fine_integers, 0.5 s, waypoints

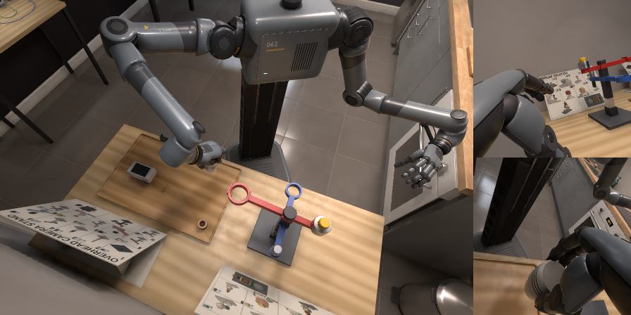R 351 -308 213, -2 -1 -100, -48 88 0, 46, tips 17 14 124, 26 77 125, 6 77 125, -13 42 57. L 494 353 208, 15 -73 -67, -68 41 -60, 96, tips 17 13 122, 29 -106 123, 6 -107 125, -18 -107 121. Base. Camera 795 -291 976, -50 9 -86, 16 99 1
35079,-30842,21250,7747,-30251,35,4576,1654,1447,12361,2623,7651,12476,560,7695,12464,-1348,4204,5687,49368,35281,20816,10899,-24921,11888,9600,1687,1268,12195,2906,-10601,12348,560,-10693,12458,-1799,-10700,12100,0,0,0

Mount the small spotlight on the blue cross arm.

41085,-20675,24840,9308,-29800,57,3095,2054,4447,11661,2530,6208,12237,560,6134,12036,-1342,4256,5633,49371,35314,20797,10896,-24914,11899,9600,1684,1266,12195,2906,-10601,12348,560,-10693,12459,-1799,-10701,12100,1,-2,1
